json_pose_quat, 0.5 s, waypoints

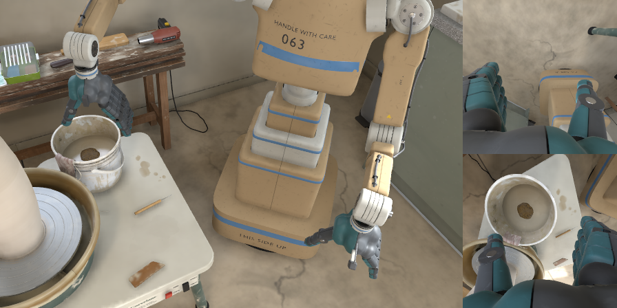R 382 -580 294, 0 -1 -100, -34 94 -1, 156, tips 0 -97 181, 43 93 184, 14 93 184, -14 93 184, -43 93 184. L 503 242 156, -13 0 -99, 0 -100 0, 156, tips 0 97 180, 43 -93 183, 14 -93 183, -14 -93 183, -43 -93 183. Camera 1179 28 1201, -66 -14 -74, -28 96 7
{"right": {"position": [0.382, -0.580, 0.294], "rotation": [0.002, -0.173, 0.985, -0.005], "gripper": 0.156, "thumb": [0.000, -0.097, 0.181], "index": [0.043, 0.093, 0.184], "middle": [0.014, 0.093, 0.184], "ring": [-0.014, 0.093, 0.184], "little": [-0.043, 0.093, 0.184]}, "left": {"position": [0.503, 0.242, 0.156], "rotation": [0.001, -0.998, 0.000, 0.063], "gripper": 0.156, "thumb": [0.000, 0.097, 0.180], "index": [0.043, -0.093, 0.183], "middle": [0.014, -0.093, 0.183], "ring": [-0.014, -0.093, 0.183], "little": [-0.043, -0.093, 0.183]}}

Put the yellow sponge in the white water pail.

{"right": {"position": [0.385, -0.544, 0.317], "rotation": [0.003, -0.173, 0.985, 0.001]}}
